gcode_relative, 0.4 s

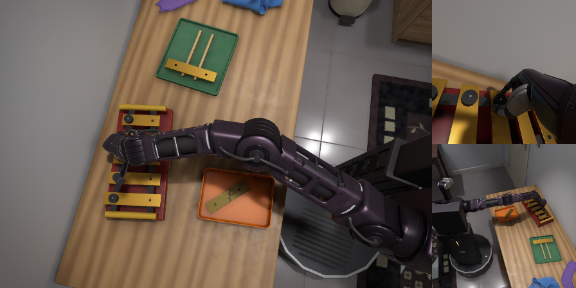R 143 -802 85, 16 -4 -99, -20 -98 1, 16, tips 13 19 104, 13 59 106, 6 36 57, -8 34 50, -19 34 46. Base. Camera 194 -477 892, -23 -10 -97, -38 93 -1

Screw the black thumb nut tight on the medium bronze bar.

G91 G1 X1.8 Y0.1 Z-0.2 A2.4 B20.7 C42.0 S16.6
M100 (middle) 0.0 0.1 1.5
M100 (ring) 0.0 -1.0 0.0
